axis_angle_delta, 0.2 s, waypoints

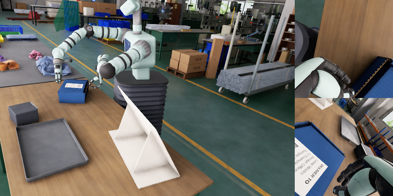R 576 48 907, -4 3 -100, 20 98 2, 8, tips 13 29 104, 17 49 105, 3 50 105. L 370 110 897, 79 -17 -59, 58 -13 81, 10, tips 13 -28 104, 18 -51 105, 3 -51 105. Base. Camera 479 1553 1462, -32 -86 -40, -95 30 10

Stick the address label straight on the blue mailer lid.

right position: 1.4 0.0 -0.8; rotation: -0.07 -0.95 -0.30 0.2; gripper: 0.8; thumb: 0.0 0.0 0.0; index: 0.0 0.1 0.0; middle: 0.0 0.1 0.0
left position: -0.3 -0.6 -1.5; rotation: -0.46 0.86 -0.23 0.1; gripper: 1.0; thumb: 0.1 0.0 0.0; index: 0.0 0.0 0.0; middle: 0.0 0.0 0.0
base: 0.0 0.0 0.0
